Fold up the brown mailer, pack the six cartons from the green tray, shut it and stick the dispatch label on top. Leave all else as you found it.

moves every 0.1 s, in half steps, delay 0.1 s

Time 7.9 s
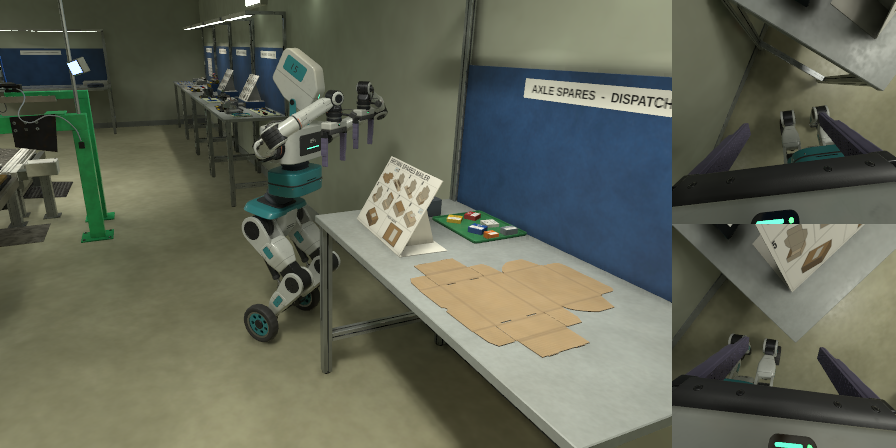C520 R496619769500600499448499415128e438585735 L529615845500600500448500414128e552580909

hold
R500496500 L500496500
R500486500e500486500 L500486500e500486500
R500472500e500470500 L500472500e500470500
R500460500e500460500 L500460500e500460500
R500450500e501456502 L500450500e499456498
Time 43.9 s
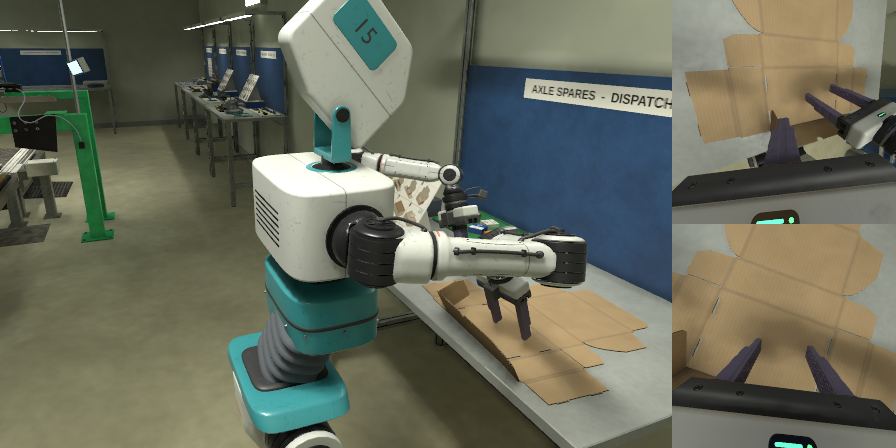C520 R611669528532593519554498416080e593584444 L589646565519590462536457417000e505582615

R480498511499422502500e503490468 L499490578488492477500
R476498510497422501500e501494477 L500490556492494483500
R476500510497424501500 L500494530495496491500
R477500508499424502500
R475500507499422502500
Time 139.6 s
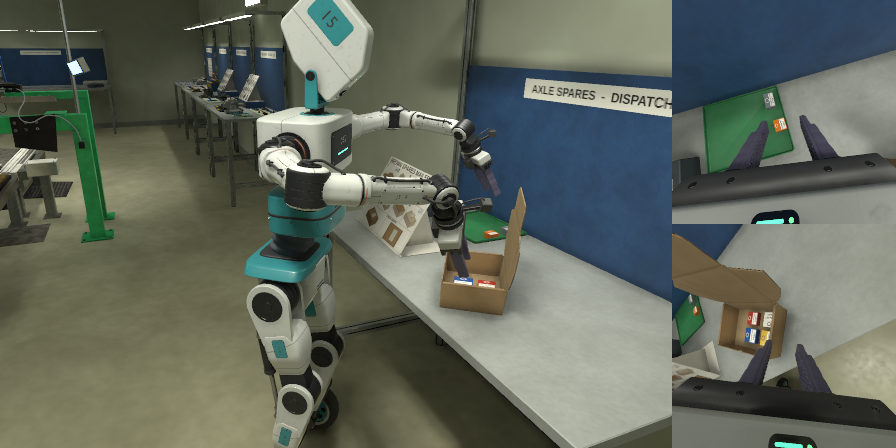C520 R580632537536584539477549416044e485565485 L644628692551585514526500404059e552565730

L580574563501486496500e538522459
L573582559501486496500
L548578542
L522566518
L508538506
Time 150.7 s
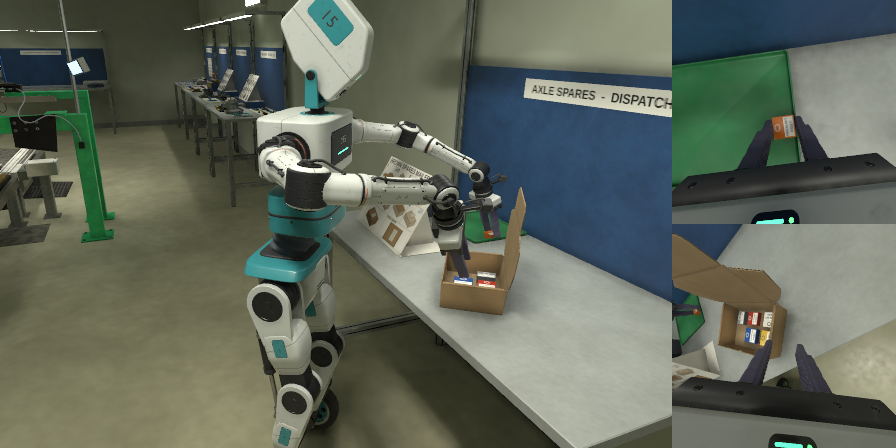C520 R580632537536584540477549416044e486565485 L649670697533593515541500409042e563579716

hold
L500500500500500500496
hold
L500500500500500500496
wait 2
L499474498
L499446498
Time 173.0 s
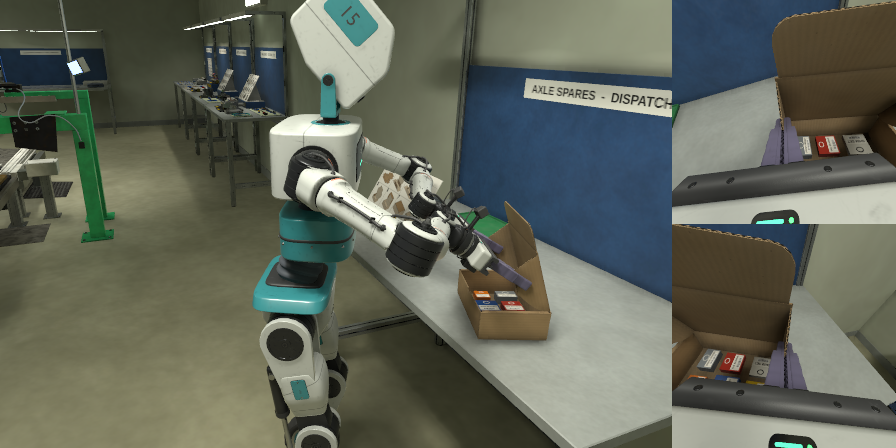C520 R616638525585553494494499400002e536587459 L617639582588547504508494400002e565600654

R483528508507516469500 L478544502503506455500e480542484
R482530502500506466500 L483546506510514461500e484528498
R481532496492496467500 L487542505513516470500e486520503
R483530494486490467500 L490536505512514479500e485520508
R487526493483486470500 L494526505509510491500e487514511
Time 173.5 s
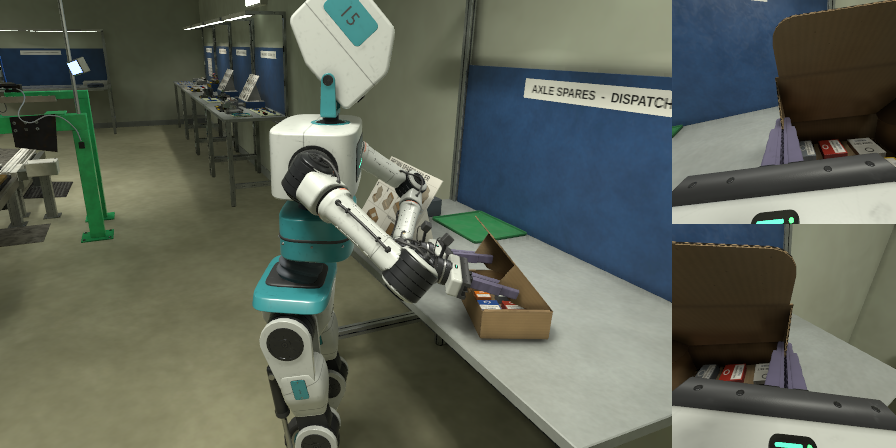C520 R611645526597521487484509402002e534604466 L612647583600506499500495400002e560611650

R492518497483488476500 L498516502
R496508498488492481500
hold
R496504502
hold
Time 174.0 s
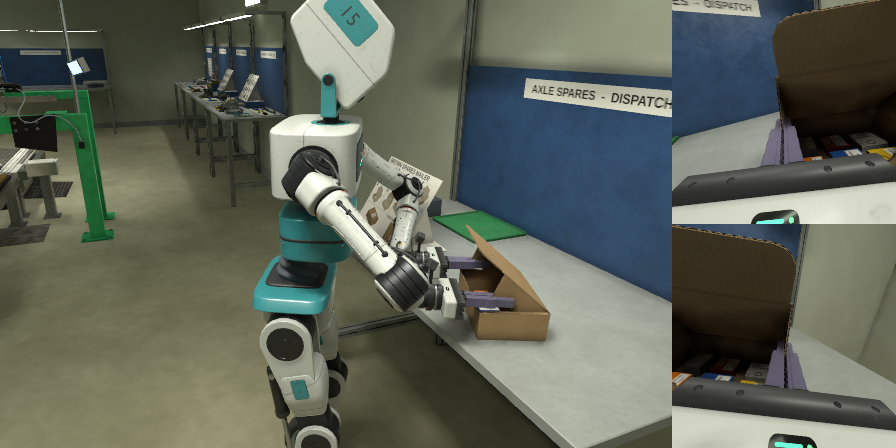C520 R609649525600504495495500400002e531607465 L611650583600499496496499400002e558613651

hold
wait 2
L502498500
hold
hold
R498504504497500494528
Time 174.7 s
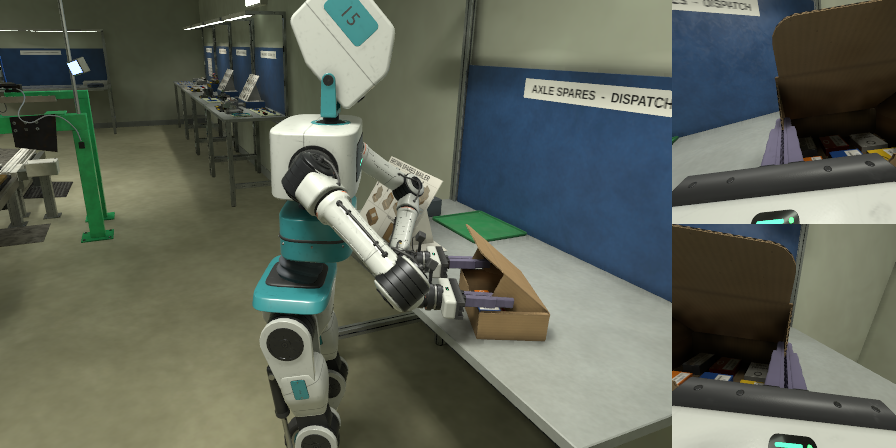C520 R609649525600504494494500400002e531607466 L611650583600499495495499400002e558613651

R496504504
R492504503
R486504503
R480502502500500496500
R460500502
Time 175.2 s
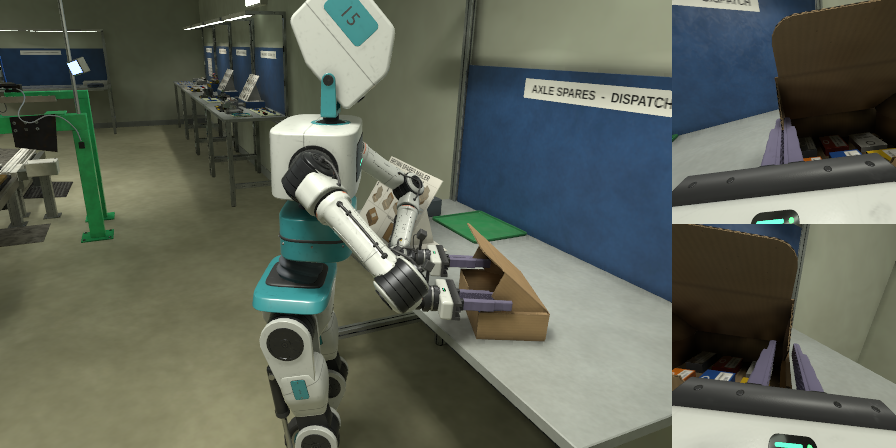C520 R607650526600502494494500400030e531608466 L611649584600502495495499400002e559612652

R440498502e485508494
R438498501e485508494
R451498491500500502500e485502488
R490496459500500516500e481462454
R528490425499500532500e474418424
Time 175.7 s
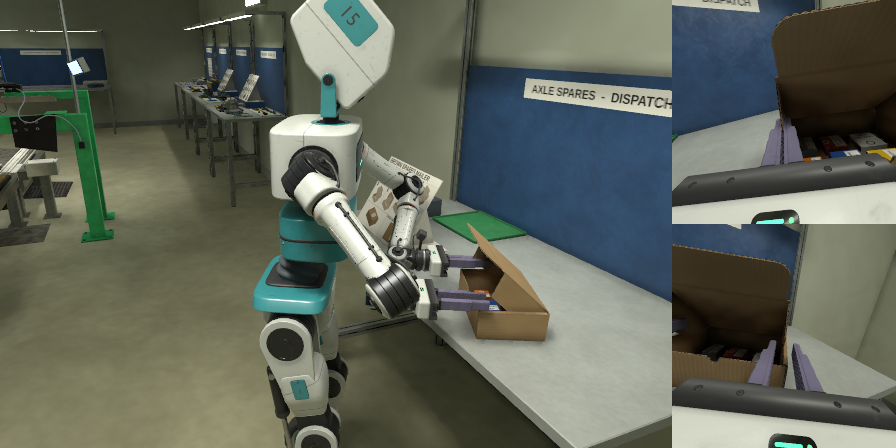C520 R593650525600505495495500400030e527610464 L611649584600502495495499400002e559612652

R553482416503502544500e473394422
R566474426503506550500e482392442
R569476450506506552500e496406466
R569478464505508550500e517422490
R558472476499502548500e526420501
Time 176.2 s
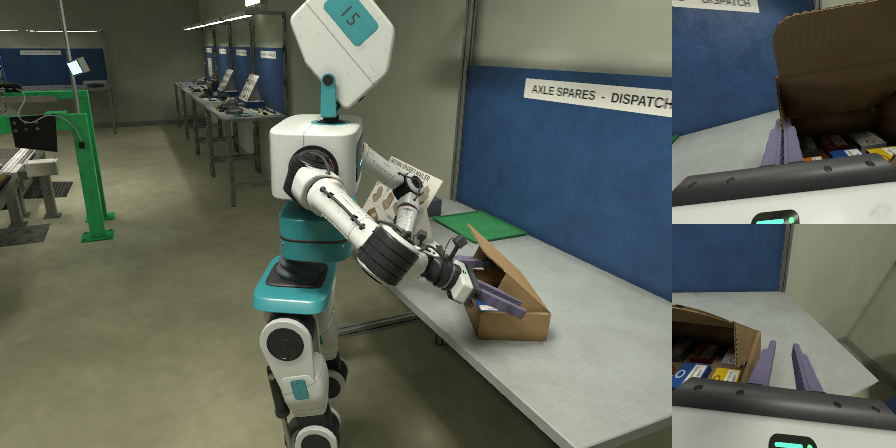C520 R609644506588546492491500400030e522585448 L611650583600502496496500400002e559612652

R545460485495490549500
R524450497489472543534
R499440512482452536500
R484436518477440533500
R478434518475436531500
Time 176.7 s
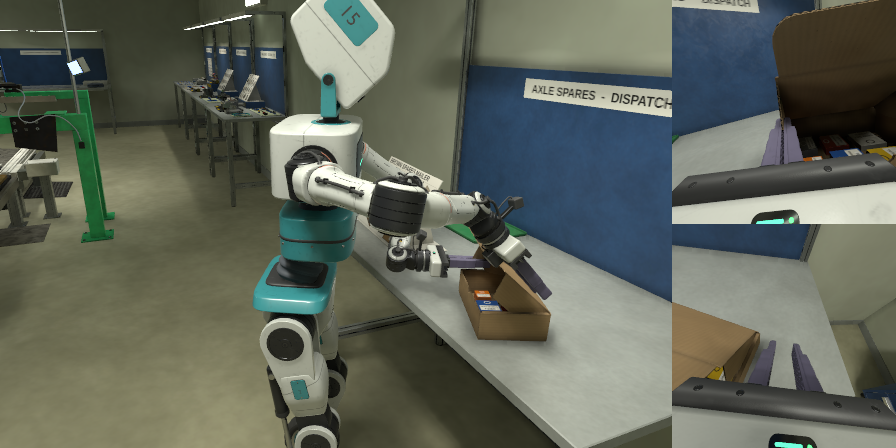C520 R617630505565576503519488403034e525564448 L611650583600502496496500400002e559612652

R476434523475436529500
R475438525475436529500
R476448539475436525500
R485464564473436515500
R493482585474440505500e554468556
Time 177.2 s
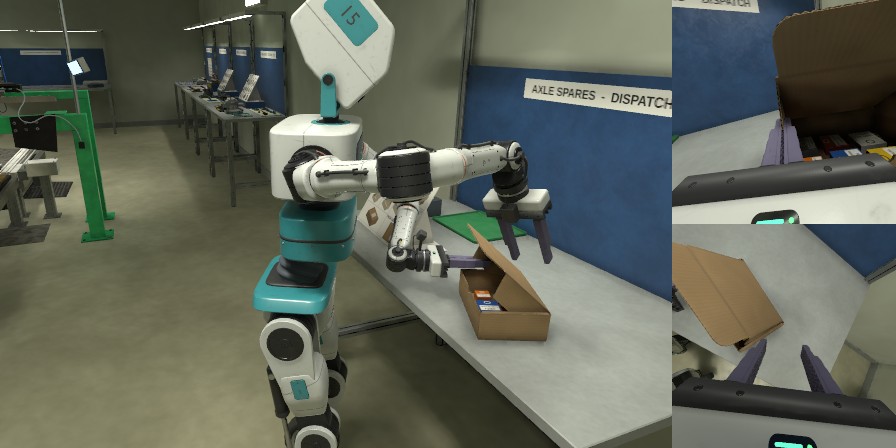C520 R611613513539591515574479436064e528550452 L611650583600502496496500400002e559612652

R497498599476446499500e555472562
R497504603477448494500e555482566
R499504603477446492500e554486571
R489514580483460494500e538492552
R472532537494482497500e512502515
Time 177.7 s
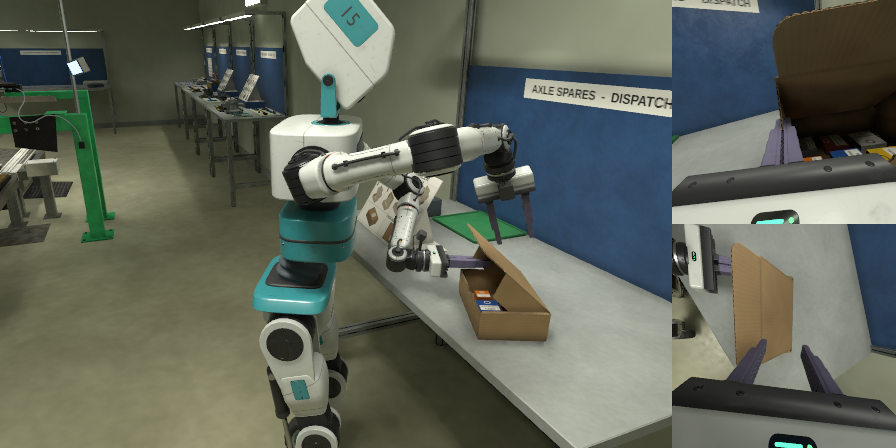C520 R610613541534593512594468487064e543544470 L611650583600502496496500400002e559612652

R462546506500496500500
R466550498
R476554501
R488564501
R508568499
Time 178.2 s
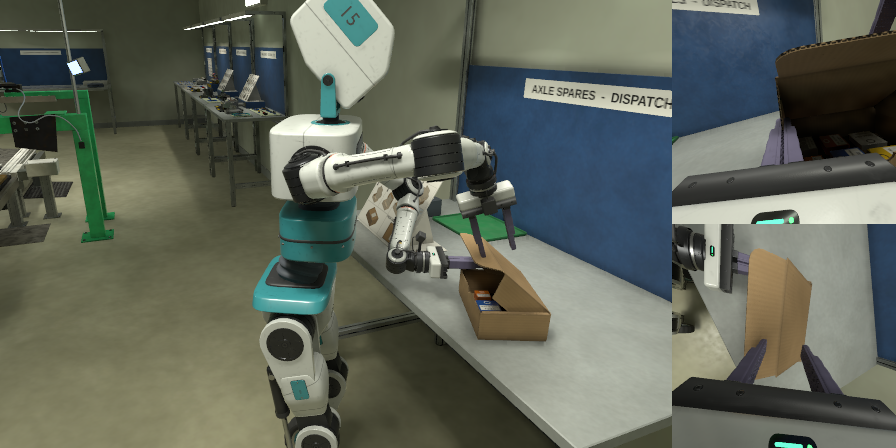C520 R602623543534593512594467492064e544546470 L611650584600500495495500400002e558613651

R526564497
R530554497500502496479
R520538496499502488500e507512505
R516522496500504478467
R518510498499504468500
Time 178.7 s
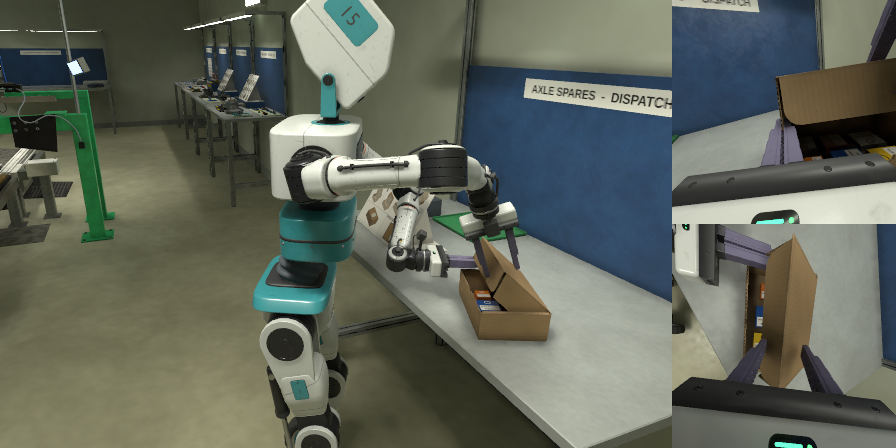C520 R606637543537592511593464492064e548553472 L611650584600502496496500400002e559612652

R522502498500504462465
R516502498500506464500
R510504501501506472497
R510502501500504482500
R502504500500500500516
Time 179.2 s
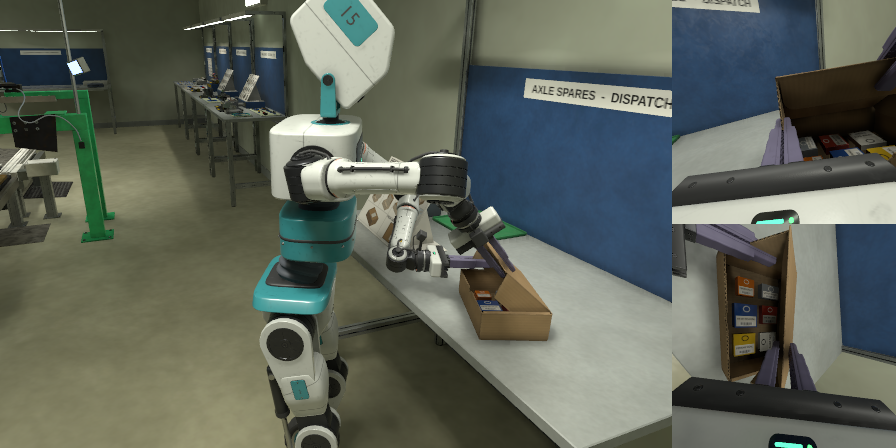C520 R610637543565575508576436488018e547557470 L611650584600502496496500400002e559612651

R492504499500498522500e496474500
R482502498502496534532e494464503
R480492500502496536500
R486490502503498528500
hold
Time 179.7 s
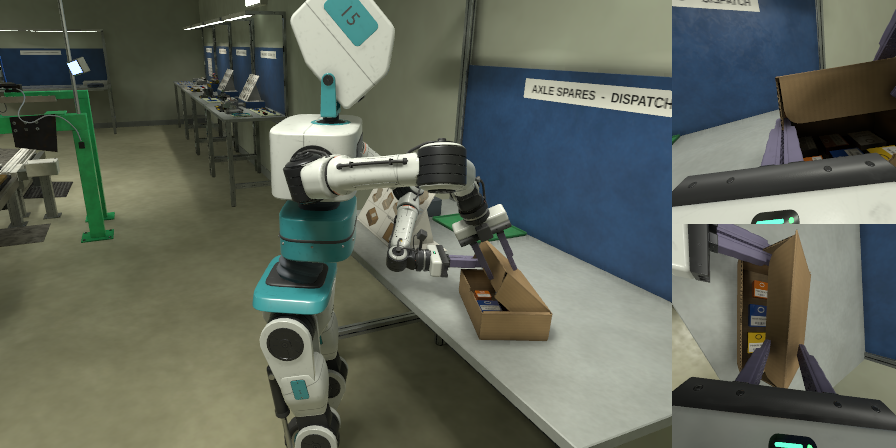C520 R606637542546588510589455490050e547552471 L611649584600502496496500400002e559612652

R500496500500500502500
hold
hold
hold
L496502498498502498528
L492502499e489512507
